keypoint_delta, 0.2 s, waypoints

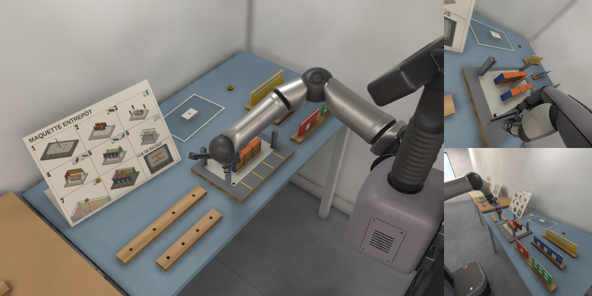R 11 947 897, 0 100 0, 31 0 95, 5, tips 12 26 105, 13 50 106, 5 38 53, -9 35 47. Base. Camera 1809, -1 69 72, 100 1 0

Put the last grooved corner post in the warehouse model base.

R512503523497500508503500495t501511496i501490496m500499501r500500500 B500500500
